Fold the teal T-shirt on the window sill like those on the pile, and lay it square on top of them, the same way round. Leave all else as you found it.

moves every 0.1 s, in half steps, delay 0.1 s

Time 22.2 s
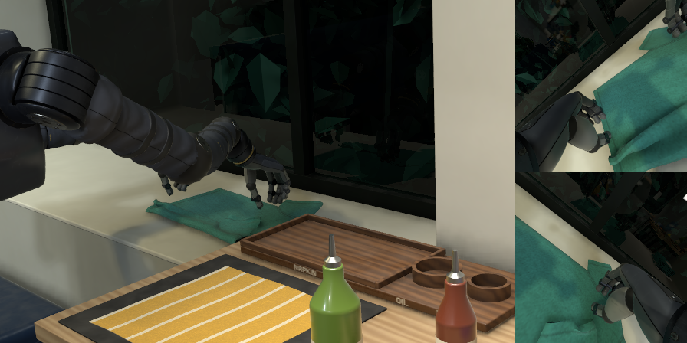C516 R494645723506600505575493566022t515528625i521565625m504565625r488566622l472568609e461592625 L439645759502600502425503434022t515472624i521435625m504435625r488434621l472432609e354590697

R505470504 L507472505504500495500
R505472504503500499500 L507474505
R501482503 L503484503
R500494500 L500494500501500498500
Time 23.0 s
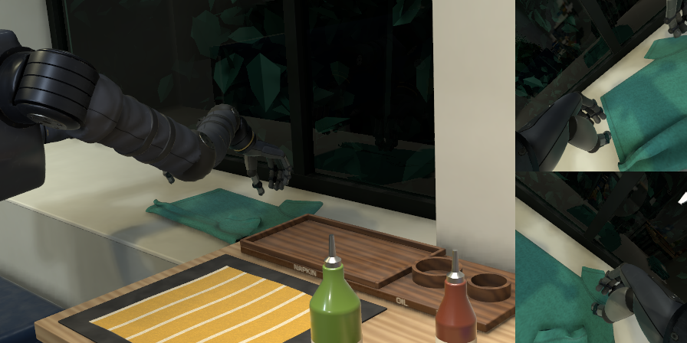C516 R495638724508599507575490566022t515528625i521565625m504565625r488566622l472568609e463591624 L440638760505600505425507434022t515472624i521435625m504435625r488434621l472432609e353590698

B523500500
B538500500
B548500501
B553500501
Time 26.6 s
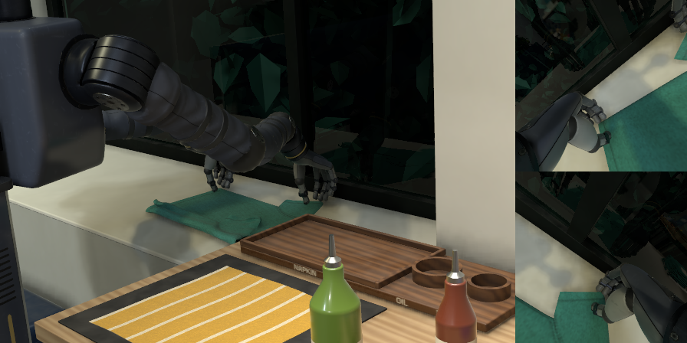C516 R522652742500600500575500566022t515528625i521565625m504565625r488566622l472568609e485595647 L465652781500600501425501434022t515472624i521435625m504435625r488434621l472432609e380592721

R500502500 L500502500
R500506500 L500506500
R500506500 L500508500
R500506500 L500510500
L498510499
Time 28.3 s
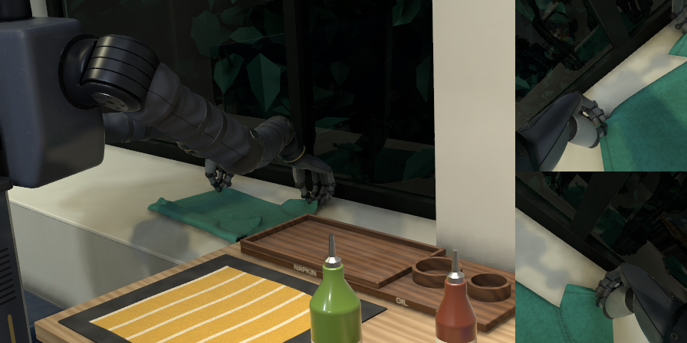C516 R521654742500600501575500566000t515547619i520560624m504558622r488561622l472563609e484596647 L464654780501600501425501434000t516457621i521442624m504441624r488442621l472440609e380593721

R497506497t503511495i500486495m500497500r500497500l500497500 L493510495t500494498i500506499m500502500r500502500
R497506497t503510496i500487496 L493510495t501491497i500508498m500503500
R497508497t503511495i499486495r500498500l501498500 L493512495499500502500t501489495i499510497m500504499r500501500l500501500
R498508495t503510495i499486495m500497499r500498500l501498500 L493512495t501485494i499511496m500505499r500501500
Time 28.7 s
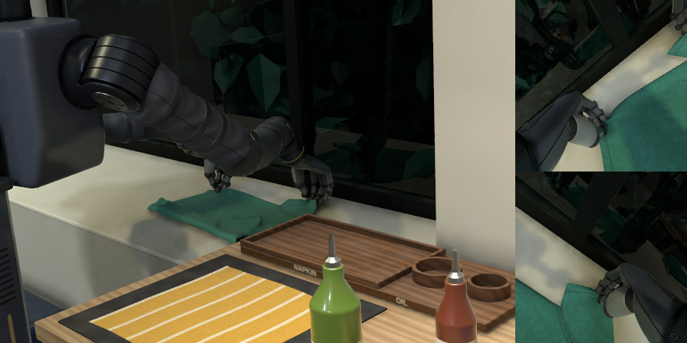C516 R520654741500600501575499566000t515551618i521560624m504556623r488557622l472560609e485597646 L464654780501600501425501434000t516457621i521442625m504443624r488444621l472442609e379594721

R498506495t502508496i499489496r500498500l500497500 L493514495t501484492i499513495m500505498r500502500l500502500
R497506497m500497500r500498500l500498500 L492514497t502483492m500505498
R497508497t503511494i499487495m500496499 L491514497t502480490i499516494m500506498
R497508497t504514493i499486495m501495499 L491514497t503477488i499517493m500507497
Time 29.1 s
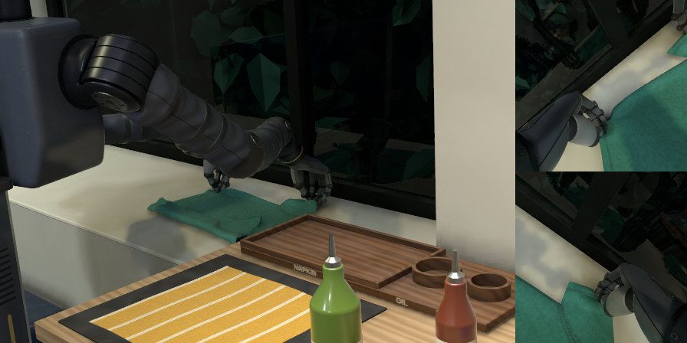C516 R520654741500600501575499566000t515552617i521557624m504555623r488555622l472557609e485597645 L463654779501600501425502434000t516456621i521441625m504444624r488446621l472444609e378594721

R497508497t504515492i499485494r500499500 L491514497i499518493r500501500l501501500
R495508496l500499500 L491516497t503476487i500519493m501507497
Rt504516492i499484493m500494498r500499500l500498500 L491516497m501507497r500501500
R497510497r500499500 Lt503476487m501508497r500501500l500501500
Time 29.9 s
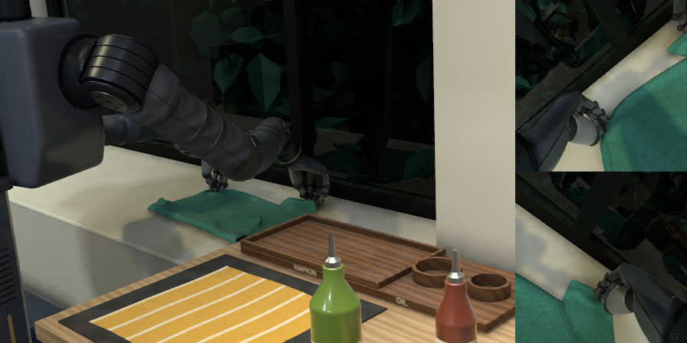C516 R519654740500600501575499566000t515554618i522556624m504554623r488553622l472555609e485598644 L462654779502600501425502434000t517455621i523441625m504446624r488448621l473446609e376596721

Rm501493498r500499500
Lm500508497r500501500l500501500
Rt504516490 Lr500501500
Rr500499500 Lt503476486l500501500
Li495520491m501508496r500501500l500501500
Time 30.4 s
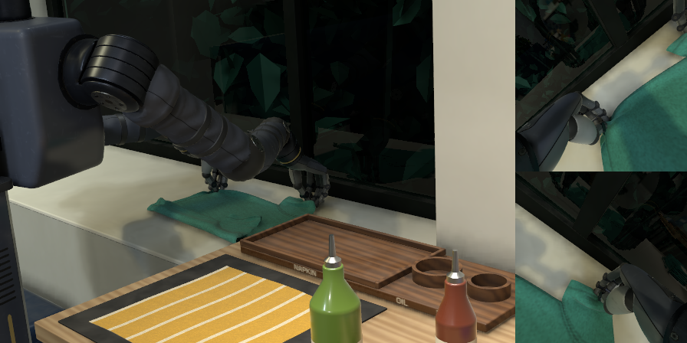C516 R519654740500600501575499566000t516554618i524555624m504553623r488552622l472554609e485598644 L462654779501600501425502434000t516453621i525442626m503447624r488449621l472447609e375596721

hold
hold
Lt505476487
hold
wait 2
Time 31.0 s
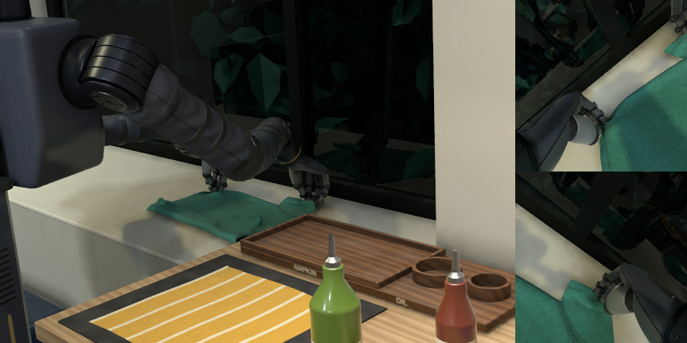C516 R519654740500600501575499566000t516554618i524555624m504553623r488551622l472554609e485598644 L462654778502600501425502434000t513453621i519441626m503446624r488450621l472448609e375596721

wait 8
R499504497 L495512502
R497498497500500500500 L493510502499500502500
R497490497501500498500 L494508500502500501500
R495480496501500496500 L492504499503500499500
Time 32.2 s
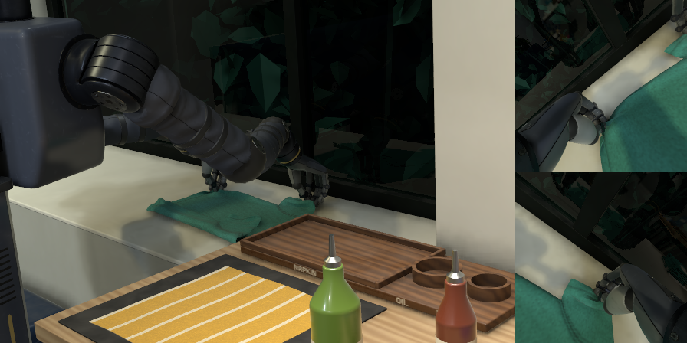C516 R518654739500600501575499566000t516554618i524555624m504553624r488551622l472554609e485599643 L462654778502600501425502434000t513453621i519441626m503446625r488450621l472448609e375596721

R492472493504500495500l500499500 L491498497503500497500
R487468489504500495500t503516491 L491492497504498495500i501522491m502509496
R482466485505500493500 L493488495504498495500
R480462484507500494500 L494488493506500496500
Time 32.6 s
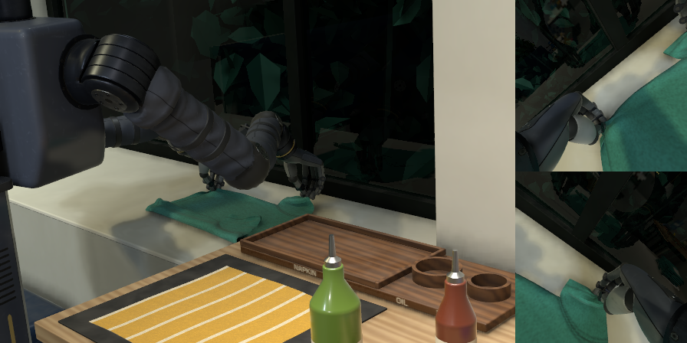C516 R516647737504600504575494566000t516554618i524555624m504553624r488551622l472553609e486601639 L461653778505600504425506434000t512453621i517441626m503446625r488450621l472448609e371598721

R476466483506500496500t499489506i497500501m500499501r500496500l500497500 L491488495506500496500
R485478488503500497500t499490506i497498501m500497501l500496500 L493492495
Ri497496500 L496498499501500498500
Rt500494502m499500500r500503500l501502500
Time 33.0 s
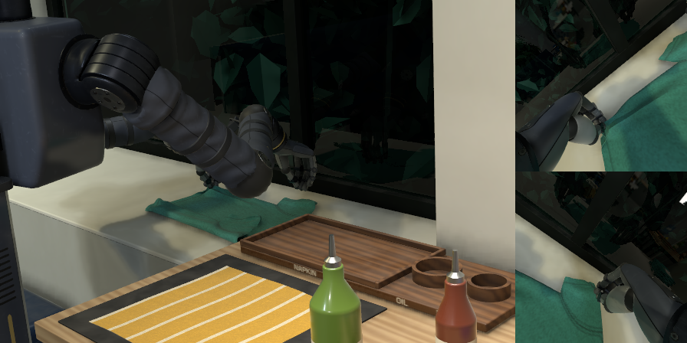C516 R513642734508599507574489566000t515550622i522557626m504552625r488548622l472550609e488604634 L459651776507600507426510434000t512453621i517441626m503445625r488450621l472448609e367600721

Rt501507497i499490496m500497498
Rt501498500i499495498m500499499r500503500
Rt501497501i500496499
Rt500495501i500497499m500500499r500501500l500501500
R503502503t500489502i500502500m500506501r500507500l499507501
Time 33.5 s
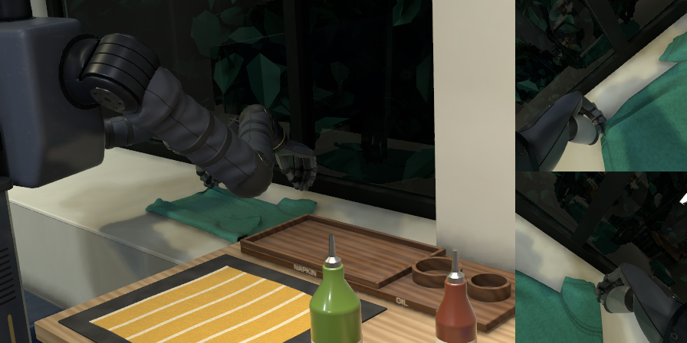C516 R513642735508599507574490566000t515550622i521556626m504552625r488551622l473552609e488604634 L459651777507599507425510434000t512453621i517441626m503445625r488450621l472448609e366600721

R505502508499500502500t500479502i501511500m500511500r500514501l498514501
R508504514t500475502i499510499m500515501r500516500l500516500
R511506517497500503500t500482501i500512500m500513500r500510499l501509499
R512510515m500509500r500508499l501507499
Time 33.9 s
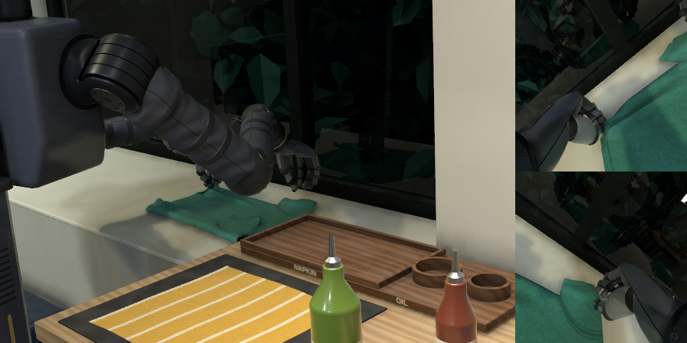C516 R514642736507600507575491566016t515532624i522564626m504561625r488563622l471565610e487603636 L459651777507599507425510434000t512453621i517441626m503445625r488450621l472448609e366600721

R512510515497500503500l500505500
R509512512i500501500
R507510511499500502500i499500499l500502500
R504514506497500503500t500501500
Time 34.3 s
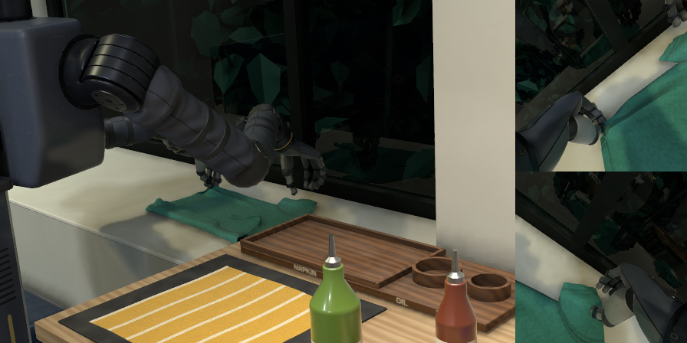C516 R516644739505600504575494566033t515523624i522571626m504570625r487571621l472572610e486600640 L459651777507599507425510434000t512453621i517441626m503445625r488450621l472448609e366600721

R502514505497500503500
R502516505497500503500
R501518503
R502518501499500502500
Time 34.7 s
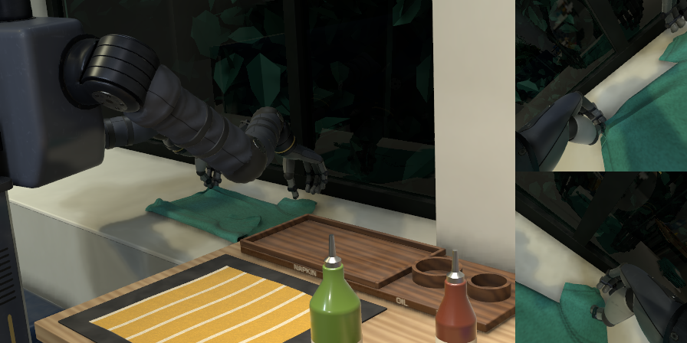C516 R517648741502600502575497566032t515523624i521570625m504570625r487571621l472573609e485599643 L459651777507599507425510434000t512453621i517441626m503445625r488450621l472448609e366600721

R500518500499500504500
R499514502
R499510502
hold
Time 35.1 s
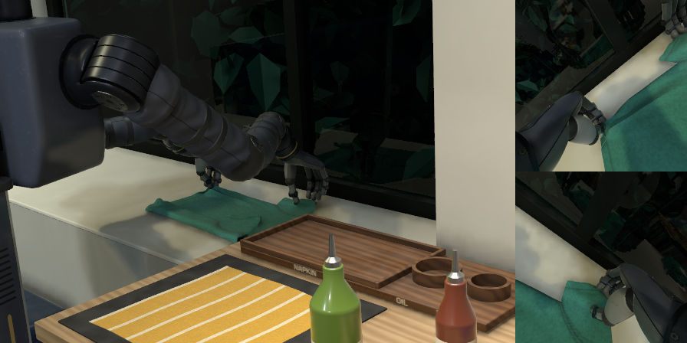C516 R517652741500600501575500566032t515523624i521570625m504570625r487571621l472573609e484598644 L459651777507599507425510434000t512453621i517441626m503445625r488450621l472448609e366600721

hold
R501500498
R501502498
hold
R500502500
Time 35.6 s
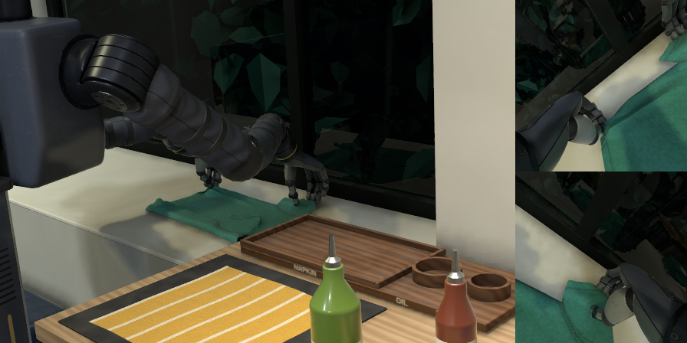C516 R517652741500600501575499566032t515523624i521570625m504570625r487571621l472573609e484599644 L459651777507599507425510434000t512453621i517441626m503445625r488450621l472448609e366600721

R500504500
hold
R500502500
hold
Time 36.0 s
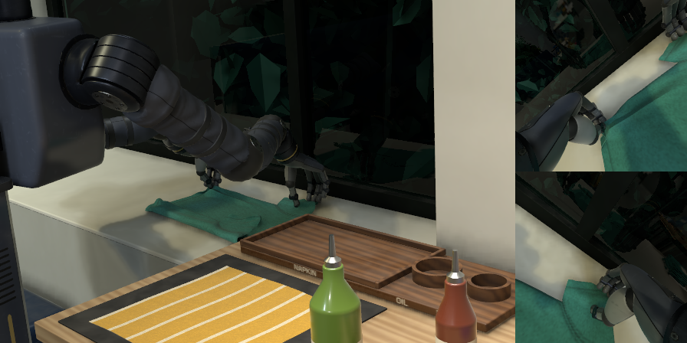C516 R517653741500600501575499566032t515523624i521570625m504570625r487571621l472573609e484599645 L459651777507599507425510434000t512453621i517441626m503445625r488450621l472448609e366600721

R500502500
R500502500
R500504500t500501500i500499500m500499500r500499500l500499500
R498504499t501505500i500498500m500498500r500494500l500494500
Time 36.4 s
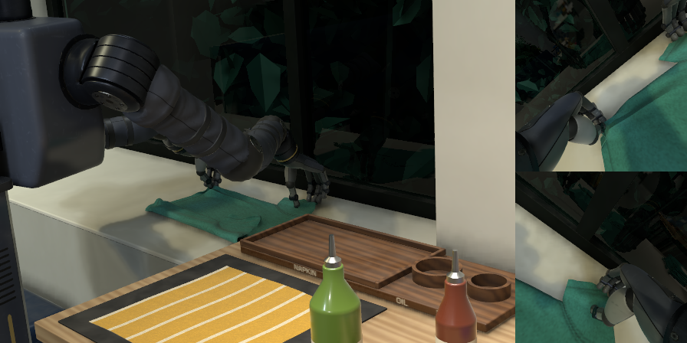C516 R517653741500600501575499566032t515523624i521570625m504570625r487571621l472573609e484599645 L459651777507599507425510434000t512453621i517441626m503445625r488450621l472448609e366600721

R497504497t501512498i500494499m500496499
R497504497t502522493i500489497m500494498r500495500
R497504497t502526490i500486496m500492497r500497500l500497500
R497504497t502518493r500497500l500497500
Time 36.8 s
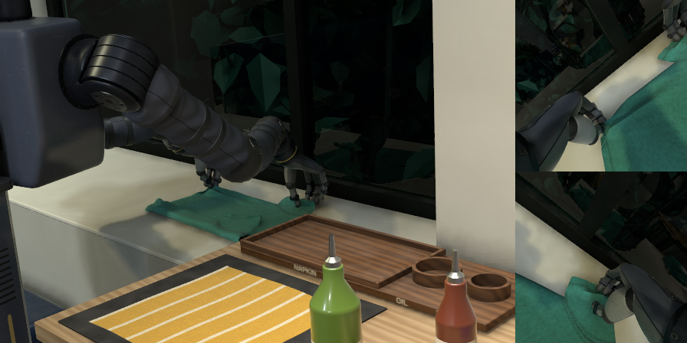C516 R516654741500600501575499566016t516534622i521564624m504566624r487565621l472567609e483599644 L459651777507599507425510434000t512453621i517441626m503445625r488450621l472448609e366600721

R497502497t501508498i500495499m500496500r500497500l500497500
R498502495t501505499i499495499m500497500r500497500l500497500
R498504495t500503499r500497500l500497500
R497504497t500502500i500494499m500497500r500497500l500497500
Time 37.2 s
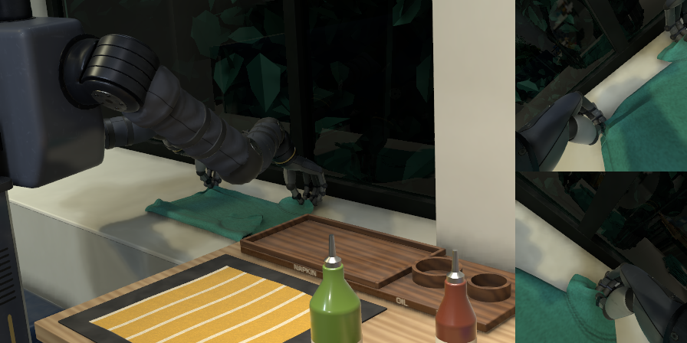C516 R516654740500600501575499566000t517546619i521560623m504561623r487562622l472564609e483600643 L459651777507599507425510434000t512453621i517441626m503445625r488450621l472448609e366600721

R497506497497500501500t500501500i500495499r500497500
R495506496t501504499i500493498l501498500
R495508496t501505499m500497500r500498500l501498500 L500500500r500501500l500501500
R496508494t501508497i500491497
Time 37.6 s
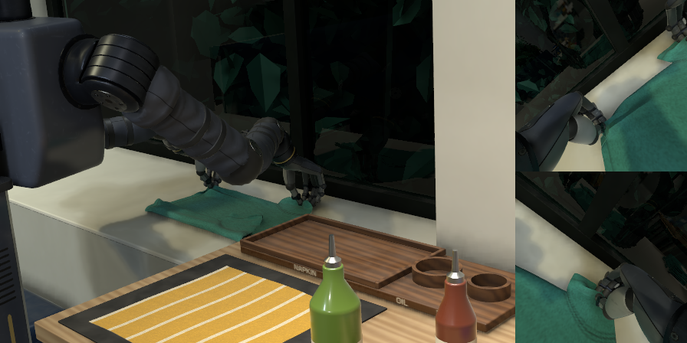C516 R515654740500600500575500566000t516545619i521559624m504559623r487558622l472561609e483600643 L459651777507599507425510434000t512453621i517441626m503445626r488450621l472448609e366600721

R496508494t501509496m501497499l500498500
Rt501514494i499487496m501495498r500498500
R495510496t501515493
R494510493t502518491i499484495m500494498
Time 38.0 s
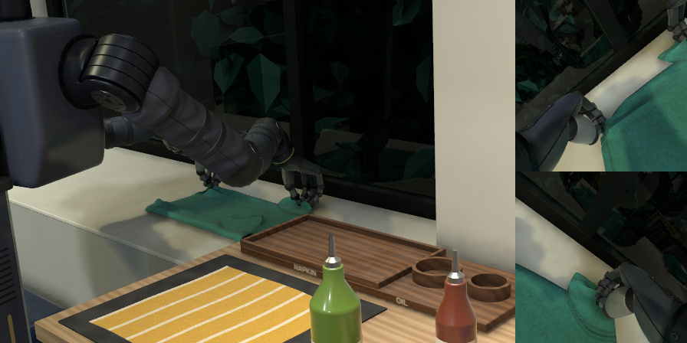C516 R515654739500600501575499566000t517546620i521560624m504557623r488557622l473558609e484601642 L459651776507599507425510434000t512453621i517441626m503445626r488451621l472449609e366600721

Rt502519490i499483494m500493498r500499500l500499500
R496510494t503520490r500499500l500498500
R496510494i499482493m500493497r500498500
R496510494t503521489i500481493l500498500
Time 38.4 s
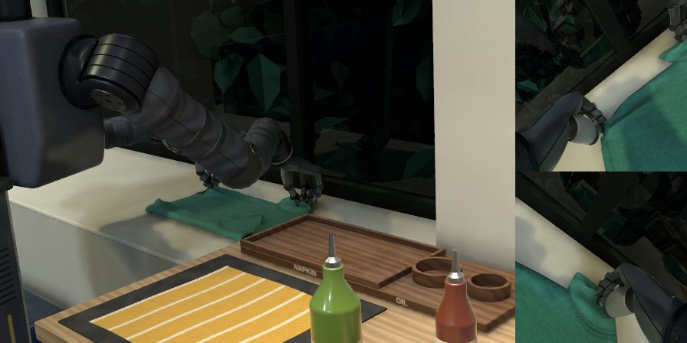C516 R514654739500600501575499566000t516547620i520559625m504556624r488555622l472558609e484602642 L459651776507599507425510434000t512453621i517441626m503445626r488451621l472449609e366600721

R496510494m501492497r500498500
R496510494
Rt503522488i499480492l500499500
R497508497r500499500
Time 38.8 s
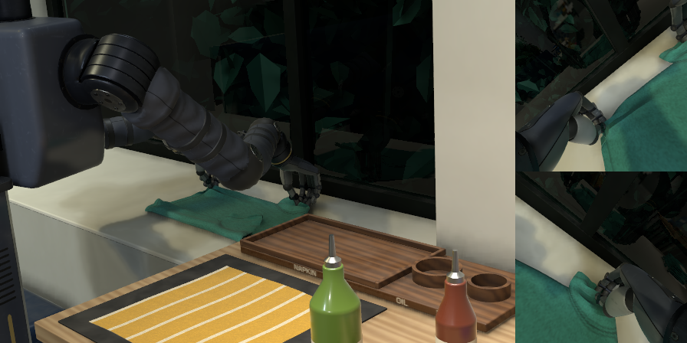C516 R513654738501600501575499566000t517547620i521559625m504555624r488553622l472555609e484602641 L459651776507599507425510434000t512453621i517441626m503445626r488451621l472449609e366600721

Rl500499500
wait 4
R499504497500500500500 L500500500
R497500497 L500498500501500498500
R495492496501500498500 L498496499
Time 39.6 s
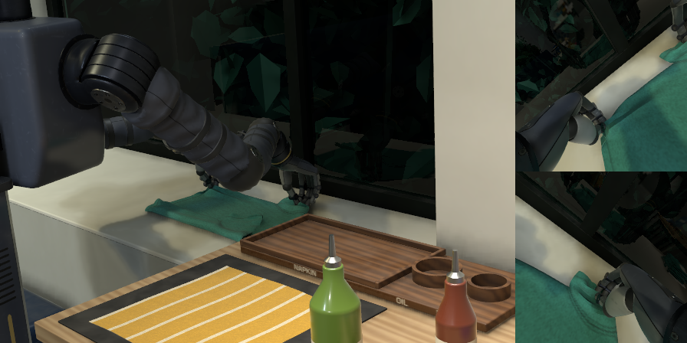C516 R513654737501600501575499566000t517547620i521559625m505555624r488552622l472554609e484602640 L459651776508599507425510434000t512453621i517441626m503445626r488451621l472449609e366600721

R495484496503500497500 L496494499503500497500
R494476493504500495500m500493497 L497492497503500497500
R490472492504500495500 L496492494504500495500
R486472491504500495500l500499500 L495492496504500495500
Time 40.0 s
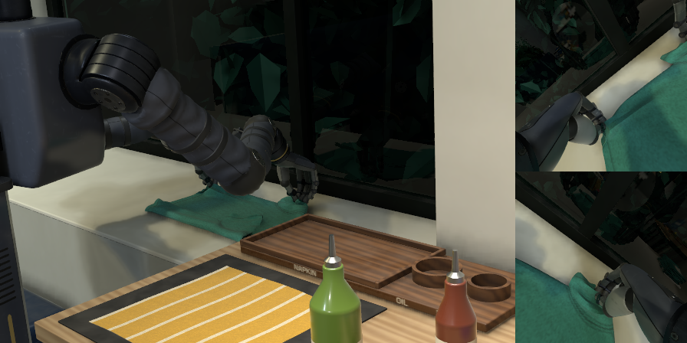C516 R512651737503600503575496566000t517547620i521559625m505555624r488552622l472554609e484604638 L459649776509599509426513434000t512453621i517441626m503445626r488451621l472449609e364601721

R483470487505500493500 L493492495504500495500
R482470485505500493500m500493496 L493490495504500495500
R481472482506500496500 L490492492504500495500
R479474482507500494500 L489494494504500495500
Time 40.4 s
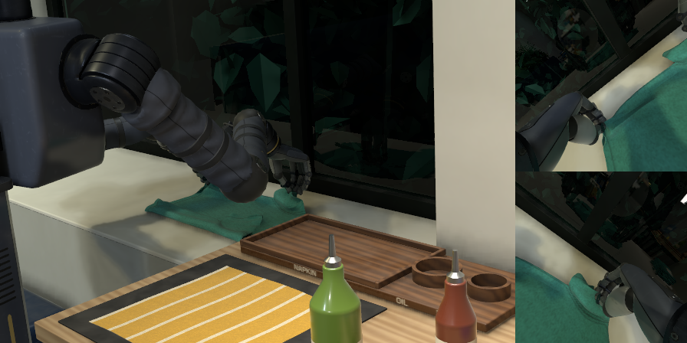C516 R508643734508599507574490566000t517547620i521559625m504554624r488552622l472553609e485606634 L458647775514598512426518435000t512453621i517441626m503445626r488451621l472449609e361603720

R477476481505500493500 L490494492504500495500
R473480480505500493500 L490494492504500495500
R474482478504500495500m501494497 L488494491504500495500
R472484477504500495500 L488496491506500496500
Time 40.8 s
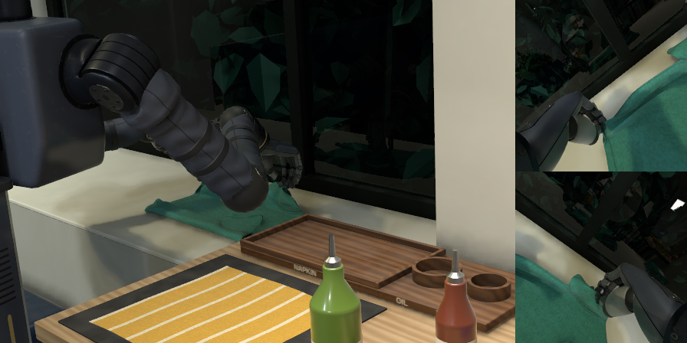C516 R503639729513599511574483565000t517547620i521560625m504553624r488552622l472553609e485609628 L456646774517597515427523435000t512453621i517441626m503445626r488451621l472449609e356605719

R472486477507500494500 L488496491506500496500
R470490476507500494500e500510477 L488498491504500495500
R470494476505500493500 L486500491504500495500
R472496477505500493500 L488498491505500493500
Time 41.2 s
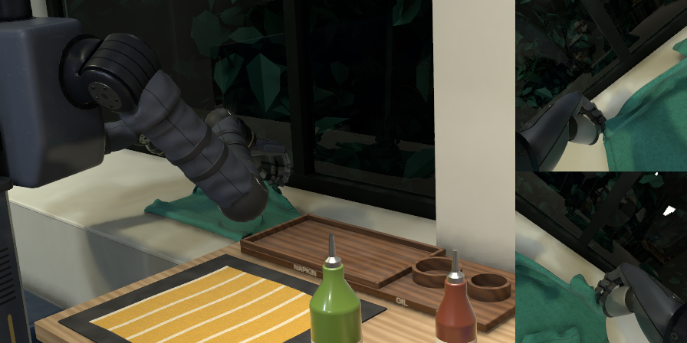C516 R498636724517597516573477564000t517547620i521560625m504554624r488552622l472553609e485612623 L453645772521596519428528436000t512453621i517441626m503445626r488451621l472449609e352607717

R470500476504500495500 L489500490505500493500
R470502476504500495500 L489502490504500495500
R473506475505500493500 L488502491504500495500
R474508478507500494500 L488502493504500495500
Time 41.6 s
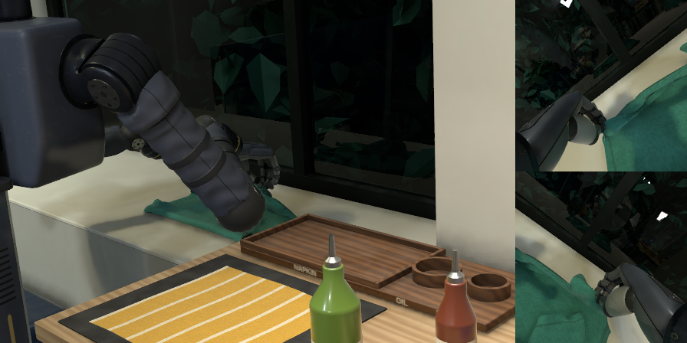C516 R492636719522596519572471563000t517547620i521560625m504554624r488552622l472553609e483615618 L451645770525594522429533438000t512453621i517441626m503445626r488451621l472449609e347609714

R474512478507500494500 L488504491504500495500
R474514478505500493500 L488504491504500495500
R475516480505500493500 L490504492504500495500
R476520483504500495500 L492506493504500495500
